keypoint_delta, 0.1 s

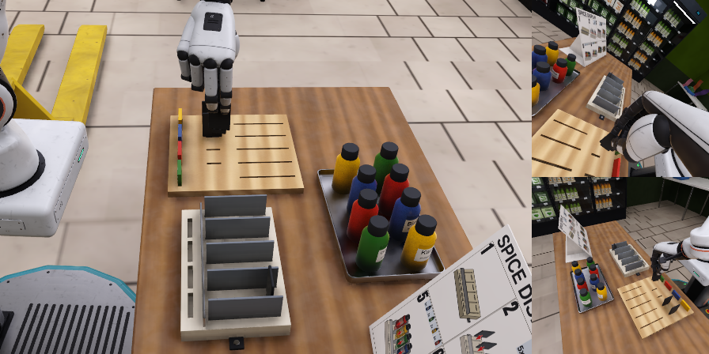R -55 626 958, -1 100 -5, -6 -5 -100, 0, tips 22 56 176, 33 77 177, 9 76 178, -14 60 80, -31 59 72. Base. Camera 1644, 4 65 76, 100 -6 0

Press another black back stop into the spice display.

R513501465502500502493499494t502525490i498488495m499488494r500500500l501500501 B500500500
